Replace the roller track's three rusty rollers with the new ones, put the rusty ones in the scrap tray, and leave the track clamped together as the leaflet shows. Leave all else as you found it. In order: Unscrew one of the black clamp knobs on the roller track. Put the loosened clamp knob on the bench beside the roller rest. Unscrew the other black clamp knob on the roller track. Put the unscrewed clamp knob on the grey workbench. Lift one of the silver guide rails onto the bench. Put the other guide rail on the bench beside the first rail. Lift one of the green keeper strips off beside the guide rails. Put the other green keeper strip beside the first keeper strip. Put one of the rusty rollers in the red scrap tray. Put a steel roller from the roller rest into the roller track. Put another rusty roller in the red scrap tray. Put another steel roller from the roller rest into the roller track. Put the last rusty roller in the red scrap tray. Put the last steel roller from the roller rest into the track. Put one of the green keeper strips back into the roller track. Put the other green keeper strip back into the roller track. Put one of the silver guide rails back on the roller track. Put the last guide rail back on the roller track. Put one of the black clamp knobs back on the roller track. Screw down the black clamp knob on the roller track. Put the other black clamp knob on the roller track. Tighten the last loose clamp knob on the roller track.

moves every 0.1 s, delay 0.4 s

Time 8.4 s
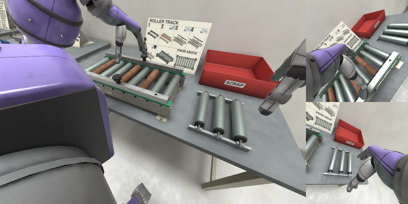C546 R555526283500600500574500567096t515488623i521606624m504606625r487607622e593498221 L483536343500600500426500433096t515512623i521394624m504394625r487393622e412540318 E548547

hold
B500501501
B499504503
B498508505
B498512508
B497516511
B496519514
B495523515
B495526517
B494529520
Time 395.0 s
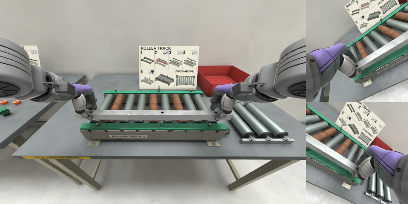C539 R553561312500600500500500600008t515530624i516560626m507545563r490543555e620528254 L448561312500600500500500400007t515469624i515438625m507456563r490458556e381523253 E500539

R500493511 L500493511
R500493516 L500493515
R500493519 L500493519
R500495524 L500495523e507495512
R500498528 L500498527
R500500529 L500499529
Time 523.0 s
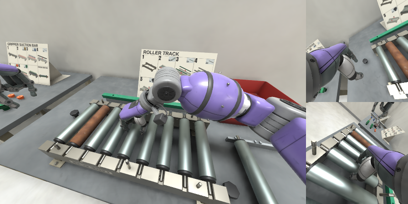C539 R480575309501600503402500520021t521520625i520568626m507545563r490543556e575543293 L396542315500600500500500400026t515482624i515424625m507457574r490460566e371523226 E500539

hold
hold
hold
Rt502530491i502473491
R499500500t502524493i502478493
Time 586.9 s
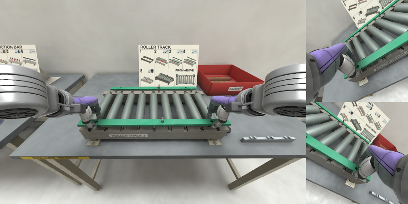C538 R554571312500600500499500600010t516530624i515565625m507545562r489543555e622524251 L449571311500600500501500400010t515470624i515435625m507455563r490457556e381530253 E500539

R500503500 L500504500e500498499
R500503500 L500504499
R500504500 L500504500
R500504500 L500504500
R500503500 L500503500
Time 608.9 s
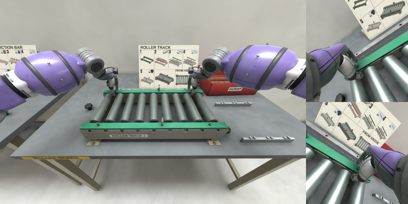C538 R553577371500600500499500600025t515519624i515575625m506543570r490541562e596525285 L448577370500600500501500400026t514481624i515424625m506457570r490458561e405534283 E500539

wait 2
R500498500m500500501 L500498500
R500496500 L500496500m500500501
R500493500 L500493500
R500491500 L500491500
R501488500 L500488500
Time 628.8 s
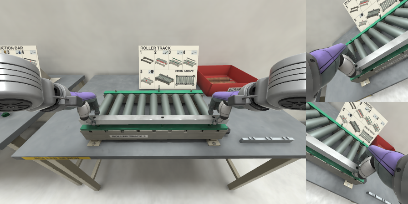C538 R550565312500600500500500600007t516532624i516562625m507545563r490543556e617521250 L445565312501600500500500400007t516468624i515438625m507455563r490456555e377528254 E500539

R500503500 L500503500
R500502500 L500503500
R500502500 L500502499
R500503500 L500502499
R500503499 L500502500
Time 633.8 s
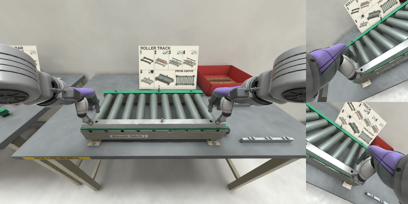C538 R550560314500600500500500600024t515520624i515574625m506543574r490540566e616520252 L445560314501600500500500400025t515481624i515426626m507456574r490460566e377527256 E500539

R499500528 L500500529
R500501528 L499501528
R500500528 L500500528
R500500529501500500500 L500500529
R500500529e489496514 L499500528e511497514
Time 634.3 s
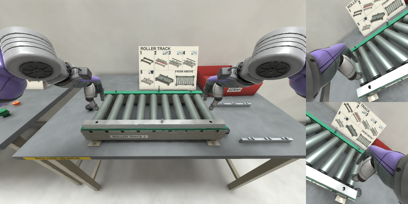C538 R550559329500600499500501600024t515520624i515574625m506543574r490540566e611519260 L445558329501600500500500400025t515481624i515426626m507456574r490460566e382528264 E500539

R499500529 L499500529
R500499528 L500499528
R500500528 L501500528
R500500528 L501501529
R500500528 L500500529
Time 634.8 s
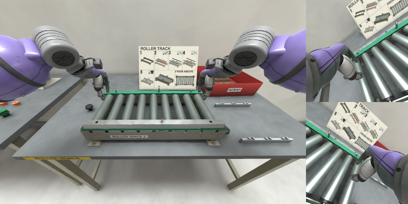C539 R554561345500600499499501600024t515520624i515574625m506543574r490540566e610520269 L448561344500600499501499400025t515481624i515426626m507456574r490460566e392531272 E500539

R500500528 L500500528
R499501529e483498515 L500500528
R499501529 L499500528
R500500529 L499500529
R500501528 L500501528
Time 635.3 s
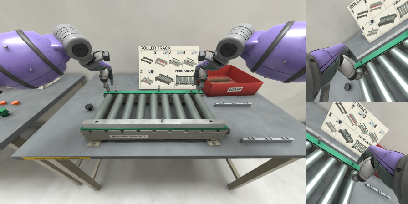C539 R554560360500600500499500600024t515520624i515574625m506543574r490540566e602520278 L449560360501600499501499400025t515481624i515426626m507456574r490460566e400530280 E500539

R500499528 L500499528
R500500527 L500499528
R500500528 L500500528
R499502528 L500503528
R499506527 L500507526
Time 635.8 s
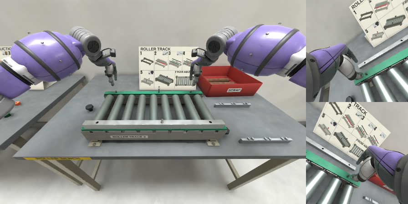C538 R550559376500600499500501600024t515520624i515574625m506543574r490540566e586519286 L445559376501600499500499400025t515481624i515426626m507456574r490460566e407528288 E500539

R500516519 L500515518
R500524510 L499523510
R500527504 L499527505
R500528502 L500528502
R500529500 L500529501
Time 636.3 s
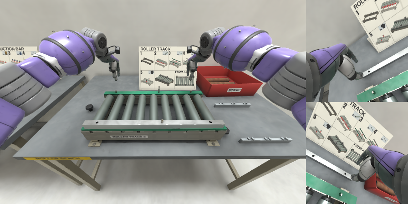C539 R553563392499600499499501600024t515520624i515574625m506543574r490540566e573523296 L448563391501600499501499400025t515481624i515426626m507456574r490460566e428528296 E500539

R499528500 L500528500
R500525500 L500525500
R501522500e502508500 L500522500e497509500
R501518500 L500518500
R501514500 L500513500
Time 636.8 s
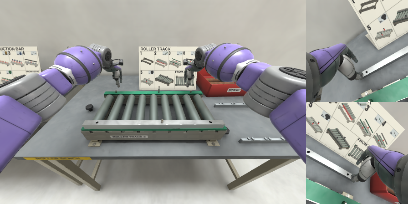C539 R553578394500600500499500600024t515520624i515574625m506543574r490540566e569531297 L448578394500600500501500400025t515481624i515426626m507456574r490460566e431535297 E500539

R500508500 L500508500500500500500
R500507500 L500507499
R500504500
L500501500
R500500500
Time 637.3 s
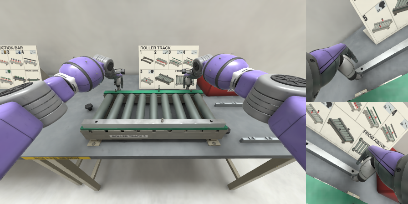C538 R550585394500600500500500600024t515520624i515574625m506543574r490540566e566532296 L444585394500600500500500400025t515481624i515426626m507456574r490460566e426536296 E500539

hold
hold
R500501500 L500501500
R500503500 L500503500
R500505500 L500505500
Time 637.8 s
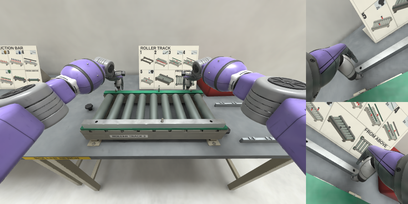C538 R550587394500600500500500600024t515520624i515574625m506543574r490540566e565533296 L444587394500600500500500400025t515481624i515426626m507456574r490460566e427537296 E500539

R500505500 L500505500
R500505500 L500505500
R500505500 L500505500
R500505500 L500505500
R500505500 L500505500
R500505500 L500505500
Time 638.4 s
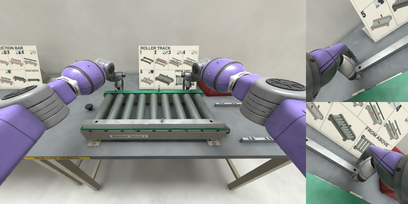C538 R550589394500600500500500600024t515520624i515574625m506543574r490540566e565534296 L444588394500600500500500400025t515481624i515426626m507456574r490460566e427538296 E500539

R500505500 L500505500
R500505500 L500505500
R500505500 L500505500
R500504500 L500504500
hold
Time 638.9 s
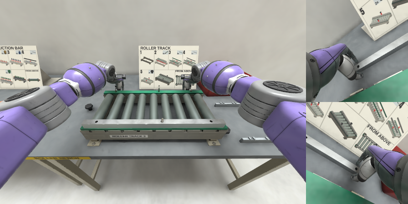C538 R550591394500600500500500600024t515520624i515574625m506543574r490540566e564535296 L444591394500600500500500400025t515481624i515426626m507456574r490460566e427539296 E500539

hold
hold
Rt500505500i500495500 L500500500t500495500i500505500
hold
Rt500505500i500495500 Li500506500
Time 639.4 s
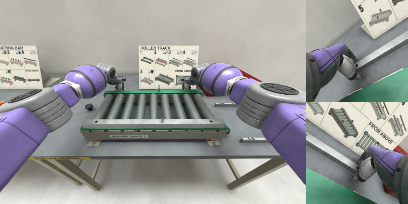C538 R550594394500600500500500600024t515520624i515574625m506543574r490540566e564537296 L444593394500600500500500400025t515481624i515426626m507456574r490460566e428540296 E500539

Rt500504500i500495500 Lt500496500i500506500
Rt500504500i500495500 Lt500497500i500506500
Rt500504500i500495500 Lt500496500i500506500
Rt500504500i500494500 Lt499496500i500506500
Rt500505500i501495500 Lt500496500i500501499
Ri500499500 Lt500496500
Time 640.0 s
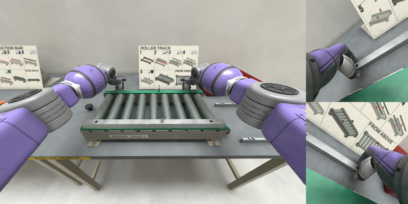C538 R550594394500600500500500600015t515526624i515568625m506543574r490540566e564537296 L444593394500600500500500400016t515475624i515433626m507456574r490460566e428540296 E500539

Rt500501499i501497499 Lt500495499i501508498
Rt501511496i502486495m500500498r500500499 Lt501484495i503520494m500500498r500500498
Rt502522491i504475490m500500497r500500497 Lt503474490i506530488m500500497r500500497
Rt503530487i505469486 Lt503471488i506531486m500500497
Rt503530488m500500497r500500497 Lt503470488m500500497r500500497
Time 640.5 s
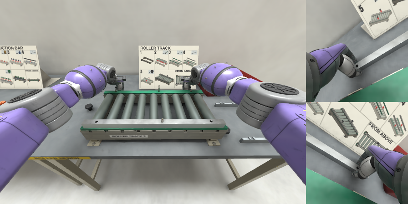C538 R550593394500600500500500600009t515530625i515564626m506543574r490540566e564537297 L444593394500600500500500400010t515471625i515436625m507456574r490460566e428540296 E500539

Rm500500497r500500497 Lm500500497r500500497
Rm500500497 Lm500500497
Rm500500497r500500497 Lm500500497r500500497
hold
Rt503529488m500500497r500501497 Lm500500497r500499497
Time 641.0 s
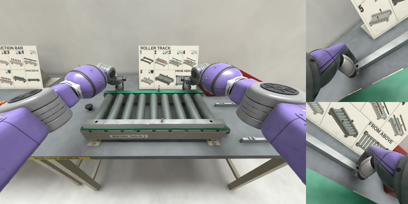C539 R554596394500600500499500600006t516531624i517562625m507543571r490541562e568539297 L448596393500600500501500400007t515470624i516440625m507456570r490460562e432543296 E500539

hold
Ri504471487m500500497r500501498 Lm500500497r500499498
hold
Rm500501498r500501499
R499499500 L500499500m500499498r500499499
R500497500 L500497500
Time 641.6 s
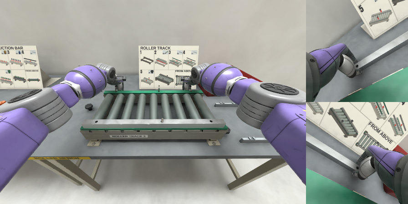C539 R554596394500600500499500600007t516531624i517562625m507543566r490541558e568539297 L448596393500600500501500400007t515470624i516440625m507456565r490459558e432543296 E500539

R500494500 L500495500
R500493500 L500493500
R500493500 L500493499
R500492500 L500493499
R500492500 L500493500
R501494500 L500493500
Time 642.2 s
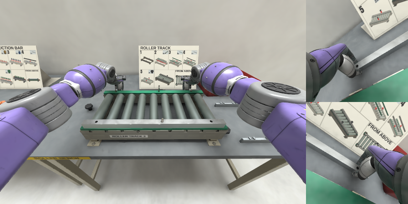C538 R550592394500600500500500600007t515531624i515562625m507544563r490543556e564536296 L444592394500600500500500400008t515470624i515439625m507455562r490458556e428540296 E500539

R501494499 L501493500
R500494499 L500493500
R500495500 L500494499
hold
L500499500
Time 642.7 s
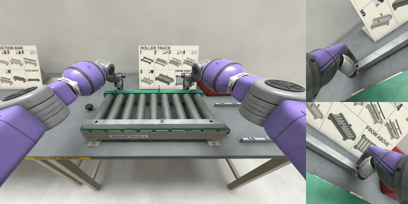C538 R550589394500600500500500600007t515531624i515562625m507544563r490543556e565534296 L444589393500600500500500400008t515470624i515439625m507455562r490458556e427539296 E500539

hold
hold
R500497500 L500498500
R500495500 L500496500
R500493500 L500493500
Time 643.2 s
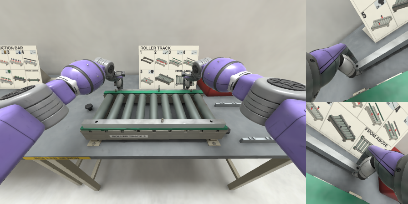C538 R550588394500600500500500600007t515531624i515562625m507544563r490543556e565534296 L444587393500600500500500400008t515470624i515439625m507455562r490458556e426538296 E500539

R500491499 L500490499
R500488499 L500488499
R500485500 L500485500
R500483500 L501482500
R499480500t505529488m500501499r500501499 L500480500
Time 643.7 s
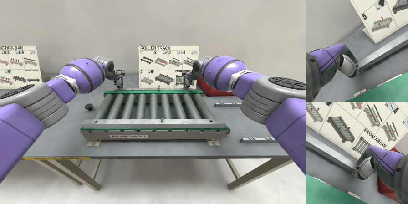C538 R550586394500600500500500600007t515531624i515562625m507544563r490543556e565533296 L444585394500600500500500400008t515470624i515439625m507455562r490458556e427537296 E500539

R499479499 L500480499
R500479500 L500479500
R500479500 L500479500t504470487r500499500
R500480499 L500480499
R500480498 L500480498
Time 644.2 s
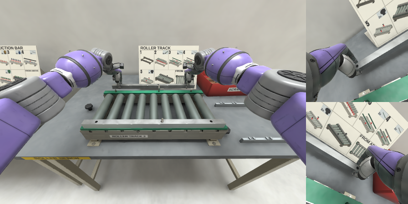C539 R553579394500600500499500600007t515531624i515561625m507545563r490543556e570531297 L448579393500600500501500400008t515470624i515439625m507455562r490458556e430536296 E500539

R500479496e506486497 L500479496
R500481492 L500480493e490489497
R501482489 L501483490
R501482488 L501482487
R500486486 L501485485
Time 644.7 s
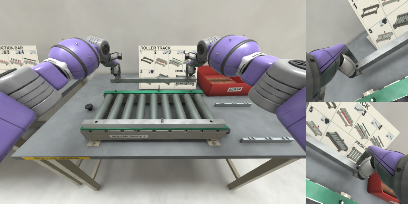C538 R550566393500600500500500600008t516531624i515561625m507545563r490543555e566524296 L444566393500600500500500400008t515470624i515439625m507455562r490457556e426528297 E500539

R499487484 L500486485
R500489483 L500489483
R500493482 L501493482
R500495481 L500496481
R500497480 L500498480
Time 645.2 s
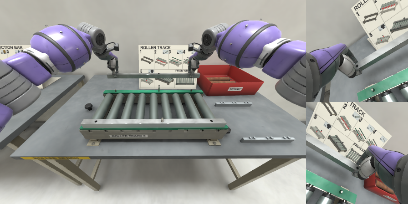C539 R551562384500600500500500600008t516531624i515561625m507545563r490543555e575522290 L446561384500600500500500400008t515470624i515439625m507455562r490457556e420529292 E500539

R499499480 L500499480
R499501483 L500501483
R500504486 L501504486
R500506491 L501506492
R500508496 L500507496
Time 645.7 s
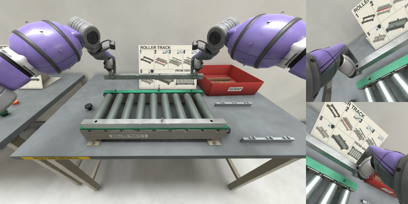C538 R553557377500600500499500600008t516531624i515561625m507545563r490543555e589518288 L448556376500600501501501400008t515470624i515439625m507455562r490457556e413527288 E500539

R500506499 L501506499
R500504499 L501504500
L500502500
L500500500
hold
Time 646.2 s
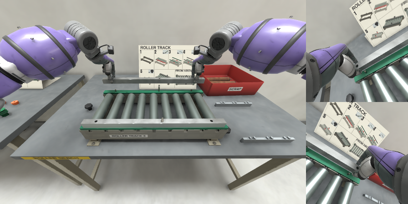C539 R551562369500600500500500600008t516531624i515561625m507545563r490543555e591522281 L446562369500600500500500400008t515469624i515439625m507455562r490457556e404531284 E500539

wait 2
R499500500 L500500499
R499502499 L500502499
R499503499 L499503499
R499503500 L500503499
R499503500 L500503499
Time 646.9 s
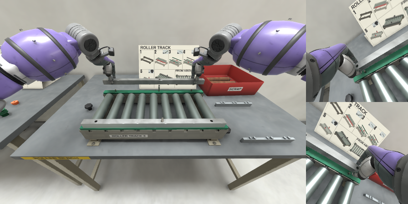C538 R554561372500600500499500600008t516531624i515561625m507545563r490543555e595520284 L448560371500600500501500400008t515469624i515439625m507455562r490457556e408530285 E500539

R499503500 L500503499e499498499
R499503500 L500503500
R500503500 L500503500
R500504499 L501505499
R500504499 L501503500
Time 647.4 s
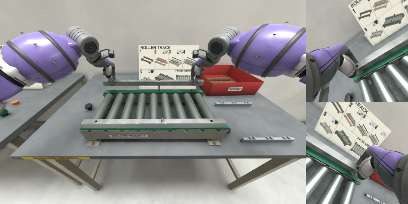C538 R553563372500600500499500600008t516531624i515561625m507545563r490543555e595520284 L448562371500600500501500400008t515469624i515439625m507455562r490457556e407530285 E500539

R500504500 L500503500
R500503500 L500503500
R499502500 L500503500
R500503499 L500503499
R500503499 L501503499
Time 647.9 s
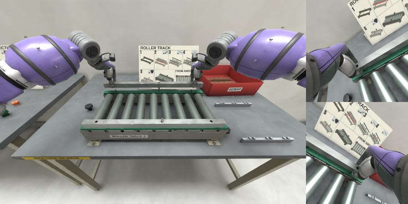C538 R550563371500600500500500600008t516531624i515561625m507545563r490543555e591519283 L444562371500600500500500400008t515469624i515439625m507455562r490457556e402528285 E500539

R500503500 L501503500
R499503500 L501503500
R499503500 L500503500
R499503500 L500503500
R500503500 L500503500
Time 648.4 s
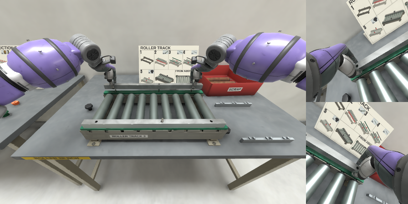C538 R550565371500600500500500600008t516531624i515561625m507545563r490543555e591520283 L444564371500600500500500400008t515469624i515439625m507455562r490457556e402529285 E500539

R500503500 L501503500
R500503499 L501503499
R499503499 L500503499
R499503500 L500503500
R500503500 L500503500
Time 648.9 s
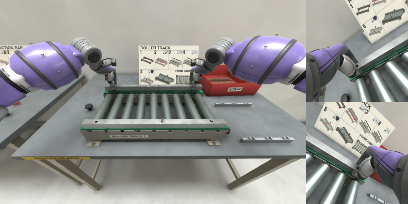C538 R550567371500600500500500600008t516531624i515561625m507545563r490543555e591521283 L444567371500600500500500400008t515469624i515439625m507455562r490457556e402530285 E500539

R500503500 L501503500
R500503500 L501503500
R499503500 L500503499
R499503500 L500504499
R499503499 L500504500
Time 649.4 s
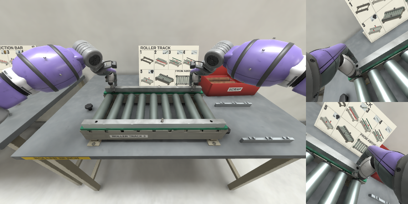C538 R550569371500600500500500600008t516531624i515561625m507545563r490543555e591522283 L444569371500600500500500400008t515469624i515439625m507455562r490457556e402532285 E500539

R500503499
R500499500 L500499500
hold
hold
Lt505471488
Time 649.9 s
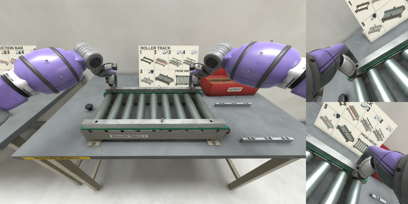C539 R553573372500600500499500600007t516531624i515562625m507545563r490543555e596525284 L448573371500600500501500400008t515470624i515439625m507455562r490457556e406535284 E500539

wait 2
R500500500t502518494i503482494 L501500500t503482494i503519493
Rt500503499i500497499 Lt500497499i500503499
Rt500499500i500501500 Lt500501500i500499500
Rt500498500i500501500 Lt500501500i500498500
Rt500499500i500502500 Lt500501500i500498500
Rt501498500i500502500 Lt501502500i500498500
Rt500493500i500507500m500499503r500499503 Lt501507500i500493500m500501503r500501503
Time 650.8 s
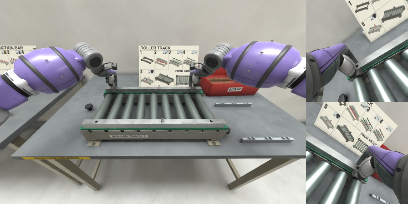C538 R550570371500600500500500600008t515531624i515562626m507545563r490543555e591523283 L444570371500600500500500400009t515470624i515439626m507455562r490457556e402532285 E500539

Rt500488500i500512500r500497506 Lt500512500i500488500m500501506r500501505
Rt500487500i500514500m500498507r500498507 Lt500513500i500485500m499500507r500501505
Rt500491500m500498508r500498506 Lm499500506r500501505
Rm500499507r500499505 Lt500504500m499500506r500501505
Rm499500505 Lm500501505r500502504
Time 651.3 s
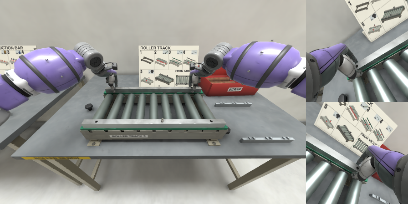C538 R550570371500600500500500600017t516525624i515568626m507545564r490543557e591523283 L444570371500600500500500400017t516476624i515433626m507455564r490457557e402532285 E500539

hold
Lr500501501
hold
hold
hold
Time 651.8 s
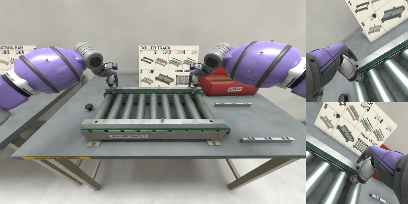C538 R550570371500600500500500600033t515514624i515580626m506543573r490540565e591523283 L444570371500600500500500400034t515487624i515420626m506456573r490460565e402532285 E500539

hold
R500498500 L500499500
R499496500 L500497500
R499492500 L500494500
R500488499 L500492500
R501484498 L500489499
R503482496 L499487498
R506483490500499500500 L497485497
R509485485 L494484494
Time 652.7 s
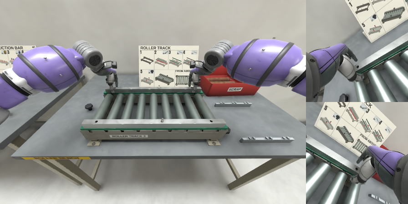C538 R549568371500600500500500600033t515513624i515580626m506543574r490540566e591522283 L444568371500600500500500400034t515487624i515420626m506457574r490460566e402532285 E500539

R510490481500499500500 L492486491
R511496478500499500500 L489490489
R512500477500498500500 L487494487
R513501476e518499480 L487496486
R513502476499499500500 L487498486
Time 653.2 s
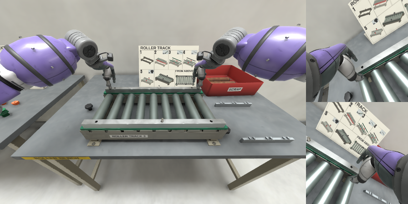C539 R556562366500600500498500600033t515513624i515580626m506543574r490540566e599521281 L446563369500600500501500400034t515487624i515420626m506457574r490460566e405531284 E500539

R512502478499499500500 L487499487
R512502477499498500500 L487501486
R512501477 L487499486
R512501477 L487499486
R512502476500499500500 L487499486
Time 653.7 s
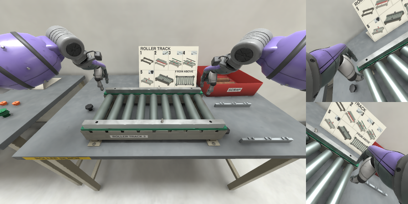C539 R563563354500600501496499600033t515513624i515580626m506543574r490540566e609522270 L439561362500600500501500400034t515487624i515420626m506457574r490460566e398531278 E500539

R512502476500498500500 L487499486
R512501478 L487499486
R513501478499499500500 L487500486
R512501477499498500500 L487500486
R512502477 L487499486
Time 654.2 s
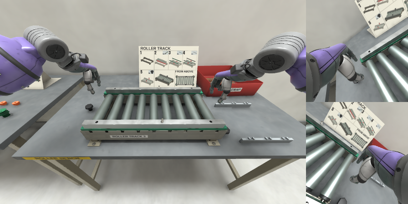C538 R566561340500600501494499600033t515513624i515580626m506543574r490540566e613522258 L428558354500600500500500400034t515487624i515420626m506457574r490460566e387529271 E500539

R512503478 L487499487
R512507479500499500500 L487499487
R510511482 L487499487
R507518487499499500500 L487499487
R504524492 L487499487
